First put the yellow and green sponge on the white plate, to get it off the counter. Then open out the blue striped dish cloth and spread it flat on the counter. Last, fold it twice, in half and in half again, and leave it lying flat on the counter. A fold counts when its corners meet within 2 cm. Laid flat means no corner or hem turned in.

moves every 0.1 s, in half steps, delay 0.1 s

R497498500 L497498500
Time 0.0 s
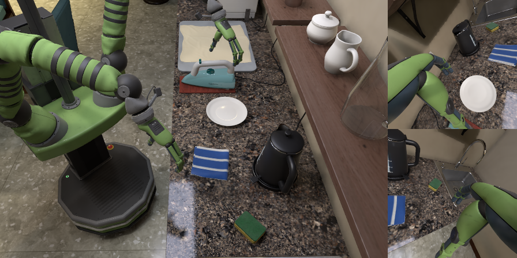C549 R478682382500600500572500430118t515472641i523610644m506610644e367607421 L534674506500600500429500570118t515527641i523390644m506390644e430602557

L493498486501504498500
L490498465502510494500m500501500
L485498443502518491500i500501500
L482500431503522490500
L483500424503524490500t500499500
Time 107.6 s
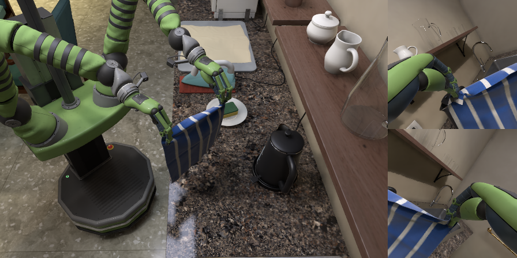C549 R482658379540582459557443441000t509538645i523540644m509551648e352600427 L526658419539582459444557560000t513464646i522455642m506452643e443602538

R494508469500510500500 L524512439498514499500
R493510468500510500500 L523514434500514500500
R492510465500510500500 L526514428500514500500
R492512465500512500500 L524514424500516500500
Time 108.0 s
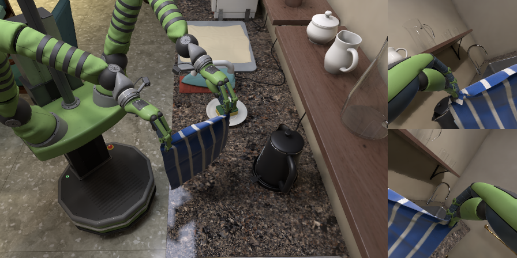C549 R481659374538582457554443438000t509538645i523540644m509551648e354600428 L529660410536582455448557564000t513464646i522455642m506452643e450604531

R494512464498512499500 L526514421498516499500
R495514465498512499500 L526514421498516499500
R495514465500512500500 L527514416498516499500
R498514465500512500500 L526512415500518497500
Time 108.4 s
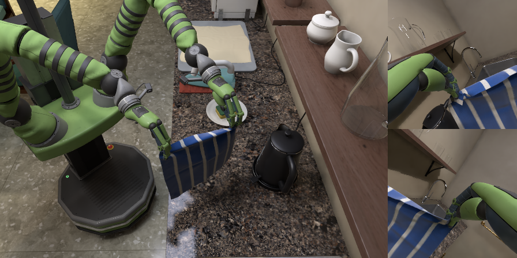C549 R481662369536582455550443435000t509538645i523540644m509551648e357601428 L533663397532582452454557568000t513464646i522455642m506452643e458608522

R498512465500512500500 L526514412500518497500
R501514464500512500500 L524514414498518499500
R500514466500512500500 L524516414500518500500
R500514466500514500500 L524514414498518499500
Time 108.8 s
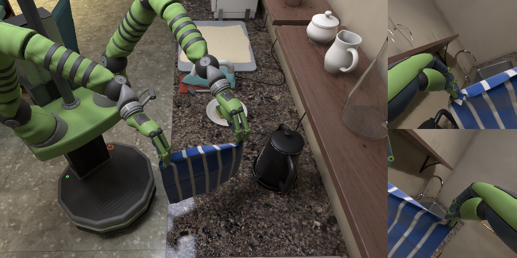C549 R481664363533582453546443432000t509538645i523540644m509551648e361603427 L537666383527582450461557572000t513464646i522455642m506452643e466615511

R501512467499512502500 L522512414498516499500
R502512466499512502500 L520512416498516499500
R504510467499512502500 L518512419498514499500
R504510470498512499500 L516512420500516497500
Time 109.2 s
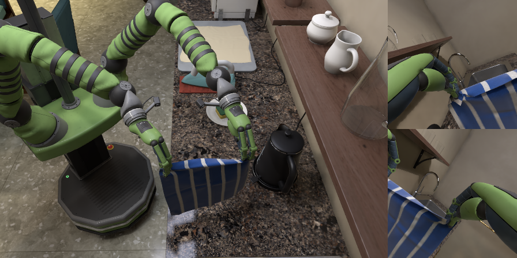C549 R482667358529582451541443429000t509538645i523540644m509551648e365605427 L540668369522582447468557575000t513464646i522455642m506452643e471622498

R503512471498510499500 L517512423498514499500
R504512473500510500500 L516510427498514499500
R503512474500510500500 L513510433498512499500
R503510477500510500500 L513510441500512497500
